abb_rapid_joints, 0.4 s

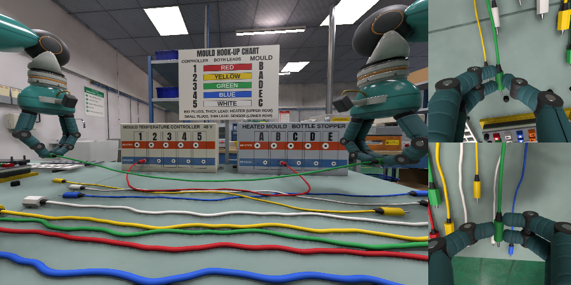R joints 108 87 -67 117 99 -94 48, 464 -286 74, 1 -7 -100, 99 13 0, 7, tips 0 -13 129, 12 11 131, -12 10 131. L joints 109 97 -72 99 100 -92 13, 498 420 91, 2 5 -100, -96 27 0, 4, tips 0 11 145, 12 -11 146, -12 -9 147. Torso joints 358. Base. Camera 183 6 128, 100 6 -5, 6 -100 0
T_ROB_R: MoveAbsJ [107.8,87.0,-67.0,116.6,99.0,-94.2,48.1], vmax, fine, tool0;
T_ROB_R: g_MoveTo 6.9;
T_ROB_R: Set_thumb [0.0,-13.4,129.1];
T_ROB_R: Set_index [11.5,11.1,130.5];
T_ROB_R: Set_middle [-11.5,10.2,130.8];
T_ROB_L: MoveAbsJ [108.7,97.4,-72.4,99.5,100.3,-92.3,12.9], vmax, fine, tool0;
T_ROB_L: g_MoveTo 4.2;
T_ROB_L: Set_thumb [0.0,11.0,145.4];
T_ROB_L: Set_index [11.5,-11.2,146.0];
T_ROB_L: Set_middle [-11.5,-9.5,146.8];
Set_torso [358.0];
Set_base [0.0,0.0,0.0];

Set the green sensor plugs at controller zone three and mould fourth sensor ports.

T_ROB_R: MoveAbsJ [108.9,84.9,-65.3,112.1,99.0,-96.5,31.1], vmax, fine, tool0;
T_ROB_R: g_MoveTo 0.0;
T_ROB_R: Set_thumb [0.0,-11.4,128.1];
T_ROB_R: Set_index [11.5,7.1,127.5];
T_ROB_R: Set_middle [-11.5,7.2,129.2];
T_ROB_L: MoveAbsJ [111.1,91.6,-69.8,99.2,100.1,-95.7,5.0], vmax, fine, tool0;
T_ROB_L: g_MoveTo 0.0;
T_ROB_L: Set_thumb [0.0,4.0,142.4];
T_ROB_L: Set_index [11.5,-6.1,144.0];
T_ROB_L: Set_middle [-11.5,-3.9,144.9];
